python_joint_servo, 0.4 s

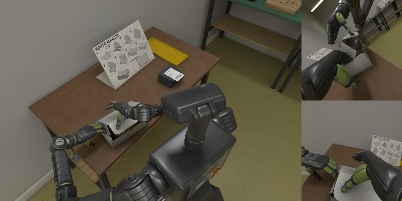R joints 55 10 -63 122 7 -99 87, 460 72 1043, 34 40 -85, 94 -14 31, 96, tips 14 -11 123, 21 106 124, 4 106 126, -12 107 121, -28 104 102. L joints 41 45 -38 84 117 -73 -73, 475 167 933, 2 -47 -88, -3 88 -47, 71, tips 15 -4 124, 21 -90 126, 4 -90 125, -12 -91 122, -28 -92 108. Torso joints 437. Base. Camera -193 379 1984, 49 -42 -76, -65 -76 0
right.servo_j([0.967, 0.181, -1.107, 2.125, 0.122, -1.721, 1.522])
right.gripper.move(0.096)
right.move_thumb(0.014, -0.011, 0.123)
right.move_index(0.021, 0.106, 0.124)
right.move_middle(0.004, 0.106, 0.126)
right.move_ring(-0.012, 0.107, 0.121)
right.move_little(-0.028, 0.104, 0.102)
left.servo_j([0.716, 0.792, -0.659, 1.462, 2.048, -1.279, -1.279])
left.gripper.move(0.071)
left.move_thumb(0.015, -0.004, 0.124)
left.move_index(0.021, -0.090, 0.126)
left.move_middle(0.004, -0.090, 0.125)
left.move_ring(-0.012, -0.091, 0.122)
left.move_little(-0.028, -0.092, 0.108)
torso.move(0.437)
base.move(0.000, 0.000, 0.000)

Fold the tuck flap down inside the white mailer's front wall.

right.servo_j([0.950, 0.187, -1.119, 2.109, 0.102, -1.699, 1.529])
right.move_thumb(0.014, -0.012, 0.123)
right.move_ring(-0.012, 0.106, 0.121)
right.move_little(-0.028, 0.105, 0.102)
left.servo_j([0.694, 0.771, -0.665, 1.431, 2.036, -1.272, -1.318])
left.move_thumb(0.015, -0.003, 0.124)
